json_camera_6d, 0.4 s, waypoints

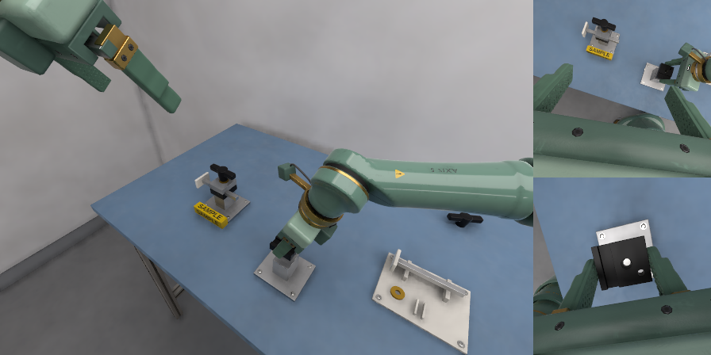R 44 128 491, -31 59 75, 58 -50 64, 58. L -160 -104 282, 25 31 92, 88 32 -34, 110. Base. Camera 1375, 0 -78 -63
{"right": {"position": [0.044, 0.128, 0.491], "rotation": [-0.751, -0.632, 0.189, 0.584, -0.502, 0.638], "gripper": 0.058}, "left": {"position": [-0.160, -0.104, 0.282], "rotation": [0.400, -0.896, 0.193, 0.883, 0.320, -0.343], "gripper": 0.110}, "base": [0.000, 0.000, 0.000]}

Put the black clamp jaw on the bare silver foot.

{"right": {"position": [0.044, 0.137, 0.498], "rotation": [-0.756, -0.629, 0.183, 0.577, -0.506, 0.641], "gripper": 0.048}, "left": {"position": [-0.159, -0.104, 0.281], "rotation": [0.399, -0.896, 0.192, 0.883, 0.320, -0.343], "gripper": 0.110}, "base": [0.000, 0.000, 0.001]}
